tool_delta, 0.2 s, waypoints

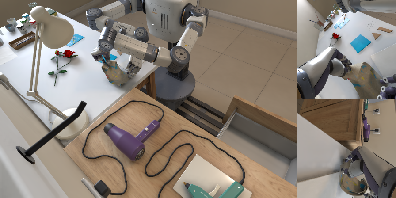R -161 680 735, -64 74 -20, 28 -2 -96, 11, tips 15 28 125, 15 65 126, 6 44 75, -10 40 66, -21 39 59. L -275 603 753, -1 100 1, 76 2 -65, 0, tips 14 -36 124, 25 -47 125, 7 -50 125, -10 -43 56, -22 -42 51. Base. Camera 1445, -6 78 63, 100 8 0

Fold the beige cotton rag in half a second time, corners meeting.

R502500503500500500499t501500500i500500500m500500500r500500500l500500500 L500500500500500500501t503478492i496509496m498509494r500500500l500500500
